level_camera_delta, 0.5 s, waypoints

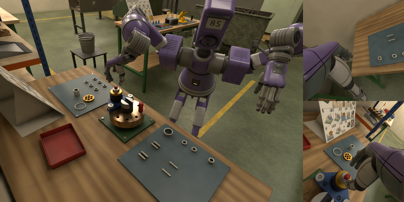R -131 415 687, 0 100 0, -88 0 47, 39, tips 15 20 124, 24 73 125, 6 74 125, -10 40 66. L 419 348 513, 0 100 0, 34 0 94, 96, tips 15 12 123, 21 -106 124, 4 -106 125, -13 -107 122. Base. Camera 604, 5 60 80, 100 -8 0

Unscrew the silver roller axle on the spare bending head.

R500507500500507499501t500499500i500501500m500500500r500500501 L500500500 B500500500
